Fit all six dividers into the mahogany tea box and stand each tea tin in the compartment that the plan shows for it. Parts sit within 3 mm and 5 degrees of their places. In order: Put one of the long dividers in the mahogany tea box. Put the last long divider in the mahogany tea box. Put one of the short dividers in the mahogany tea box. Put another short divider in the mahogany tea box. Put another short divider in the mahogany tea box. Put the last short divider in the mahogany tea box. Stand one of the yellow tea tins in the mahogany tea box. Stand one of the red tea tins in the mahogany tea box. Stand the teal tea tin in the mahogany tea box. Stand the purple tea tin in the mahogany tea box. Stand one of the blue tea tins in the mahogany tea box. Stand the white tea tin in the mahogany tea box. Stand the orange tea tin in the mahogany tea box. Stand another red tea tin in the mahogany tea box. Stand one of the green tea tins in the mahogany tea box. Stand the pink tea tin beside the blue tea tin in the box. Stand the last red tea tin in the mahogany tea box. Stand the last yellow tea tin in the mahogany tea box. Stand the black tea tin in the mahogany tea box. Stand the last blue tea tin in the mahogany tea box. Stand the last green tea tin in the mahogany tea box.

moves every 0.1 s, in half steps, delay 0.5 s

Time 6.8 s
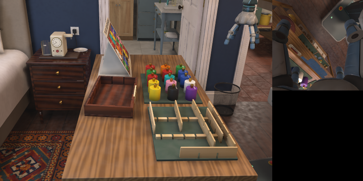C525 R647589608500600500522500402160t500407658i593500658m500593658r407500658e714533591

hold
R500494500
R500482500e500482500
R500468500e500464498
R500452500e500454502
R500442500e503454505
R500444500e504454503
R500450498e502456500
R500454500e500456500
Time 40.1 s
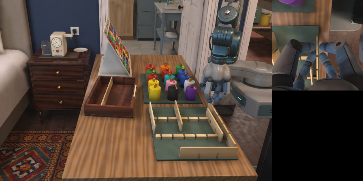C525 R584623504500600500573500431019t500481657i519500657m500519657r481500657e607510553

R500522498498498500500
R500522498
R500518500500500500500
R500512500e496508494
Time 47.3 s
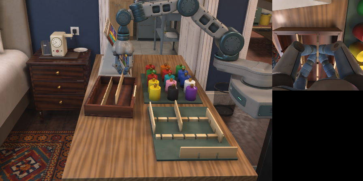C525 R488618563500600497566498425004t500489655i512500655m500512655r489500656e559537564

R502506502
R500504502
R500504500
R500504500
R500504500
R500504500
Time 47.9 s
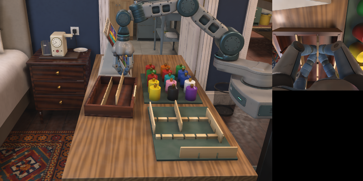C525 R488619564501600496566497425004t500489655i512500655m500512655r489500656e558538564

R500506500
R500506500
hold
hold
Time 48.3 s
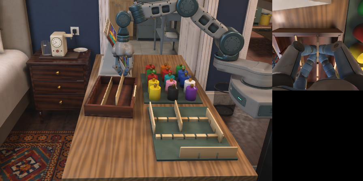C525 R488620564501600496566497425004t500489655i512500655m500512655r489500656e558538564

hold
R500502500
R500504498502500500500
R500508498
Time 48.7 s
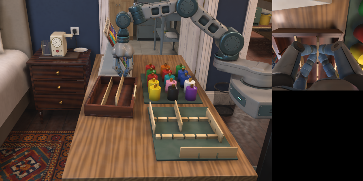C525 R488621564501600496566497425004t500489655i512500655m500512655r489500656e558538564

R502510498
R502512500
R500512500
R500512500
R500510500
R500510500
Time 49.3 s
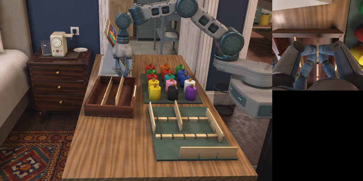C525 R489623564501600497566497425004t500489655i512500655m500512655r489500656e558539564

R500510500
R500508500
R500508498
R500510500
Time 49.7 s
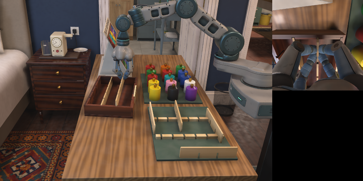C525 R489625564501600497566497425004t500489655i512500655m500512655r489500656e557540564

R500512500
R500512500t500523485i462501469m501461465r538501468
R500510500
R500510500
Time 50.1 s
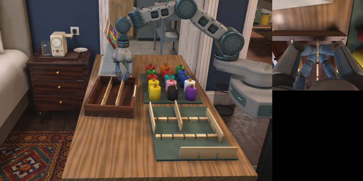C525 R489628564501600497566497425004t500489655i512500655m500512655r489500656e557540564

R500510500
R500508500
R500500500
hold
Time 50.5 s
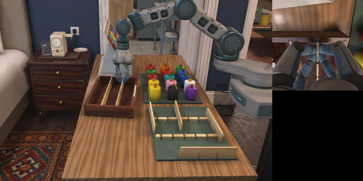C525 R488630564501600497566497425004t500489655i512500655m500512655r489500656e556541564

hold
hold
hold
hold
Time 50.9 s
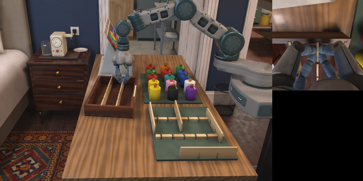C525 R488631564500600497566498425004t500489655i512500655m500512655r489500656e556541564

Rt500513492i477501485m501476483r523501484
Rt500501500i498500499m500498499r502500499
R500496500t500498500i502500500m500502500r498500500
R500490498t500499500i501500500m500501500r499500500
R500480496
R500470492
R500460480t500499499i500500499m500500499r499500499
R499450464m500500499
